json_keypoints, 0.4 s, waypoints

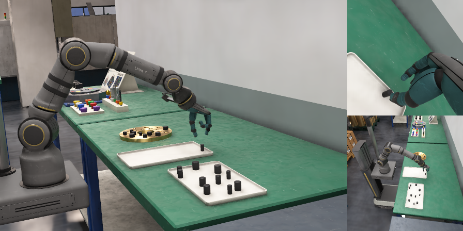R 581 -52 68, 0 0 -100, 100 4 0, 17, tips 13 18 105, 13 60 106, 5 37 62. Base. Camera -62 -1412 441, 37 91 -20, 92 -38 -5
{"arm": {"points": [581.2, -52.8, 187.7, 562.8, -53.0, 67.7, 599.9, -51.6, 67.7], "thumb": [12.9, 18.5, 105.0], "index": [12.9, 59.8, 105.5], "middle": [5.4, 36.7, 62.1]}, "base": [0.0, 0.0, 0.000]}

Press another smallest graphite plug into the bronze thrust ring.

{"arm": {"points": [580.9, -56.5, 177.2, 562.5, -56.6, 57.2, 599.6, -55.5, 57.2], "thumb": [13.1, 18.6, 105.0], "index": [12.8, 59.7, 105.5], "middle": [5.4, 36.9, 61.5]}}
